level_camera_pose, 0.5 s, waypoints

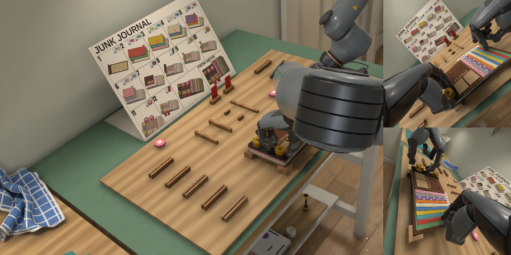R 196 735 975, -16 99 -1, -98 -16 -11, 0, tips 23 42 81, 24 49 124, 6 43 75, -13 40 67. L 113 707 804, -1 100 0, 67 1 -74, 36, tips 17 -20 123, 26 -73 124, 6 -73 125, -13 -41 66. Base. Camera 1581, -9 61 79, 99 14 0
R549684494484599499402484489000t500500500i500500500m500500500r500500500 L528677451499600500567501426036t500500500i500500500m500500500r500500500 B500500500

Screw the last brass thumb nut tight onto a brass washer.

Rt500502499i500500499r500500501 L528677451500600500586500450038t500501500i500499500r500500501
